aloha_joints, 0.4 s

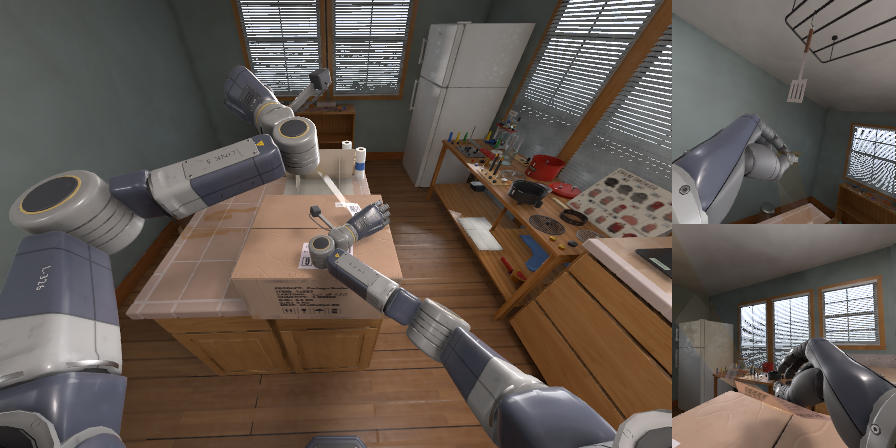R joints -7 51 -55 53 -54 -97 127, 682 -124 1232, 81 -38 -44, 1 -74 67, 13, tips 16 38 124, 21 67 125, 4 64 125, -12 62 122, -27 65 109. L joints 21 102 -82 82 -4 -97 126, 675 166 1569, 96 17 -21, -2 -75 -66, 0, tips 21 -43 123, 17 -51 124, 7 -45 63, -10 -43 55, -22 -42 51. Torso joints 803. Base. Head 0 41. Camera 121 -6 1672, 75 0 -66, 0 -100 0
[0.369, 1.780, -1.427, 1.439, -0.069, -1.699, 2.203, 0.00, 0.021, -0.043, 0.123, 0.017, -0.051, 0.124, 0.007, -0.045, 0.063, -0.010, -0.043, 0.055, -0.022, -0.042, 0.051, -0.129, 0.898, -0.954, 0.930, -0.938, -1.693, 2.217, 0.13, 0.016, 0.038, 0.124, 0.021, 0.067, 0.125, 0.004, 0.064, 0.125, -0.012, 0.062, 0.122, -0.027, 0.065, 0.109, 0.803, 0.000, 0.000, 0.000, 0.001, 0.721]

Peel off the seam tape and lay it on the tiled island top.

[0.386, 1.788, -1.411, 1.443, -0.074, -1.697, 2.203, 0.00, 0.024, -0.088, 0.089, 0.028, -0.008, 0.087, 0.007, -0.045, 0.063, -0.010, -0.043, 0.055, -0.022, -0.042, 0.051, -0.144, 0.899, -0.961, 0.899, -0.948, -1.698, 2.241, 0.03, 0.015, 0.041, 0.124, 0.021, 0.060, 0.125, 0.004, 0.056, 0.125, -0.012, 0.052, 0.121, -0.028, 0.057, 0.109, 0.804, 0.000, 0.000, 0.000, 0.001, 0.720]
